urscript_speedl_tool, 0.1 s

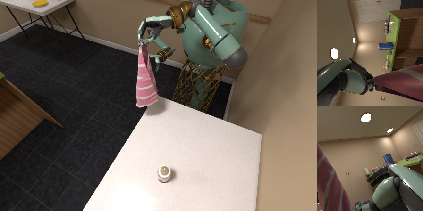R -42 543 629, -10 17 -98, -94 -34 3, 46, tips 13 10 105, 18 69 105, 3 69 105. L -50 283 445, -43 58 -69, 89 38 -24, 0, tips 14 -46 101, 15 -50 107, 3 -40 104. Camera 714, 0 82 57, 100 0 0

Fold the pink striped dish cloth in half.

speedl(in_tool([0.000, 0.000, 0.000, 0.00, 0.00, 0.00]), a=5) # right
rq_move(108) # right
set_thumb([0.000, 0.000, 0.000]) # right
set_index([0.000, 0.000, 0.000]) # right
set_middle([0.000, 0.000, 0.000]) # right
speedl(in_tool([0.000, 0.000, 0.000, 0.00, 0.00, 0.00]), a=5) # left
rq_move(254) # left
set_thumb([0.000, 0.000, 0.000]) # left
set_index([0.000, 0.000, 0.000]) # left
set_middle([0.000, 0.000, 0.000]) # left
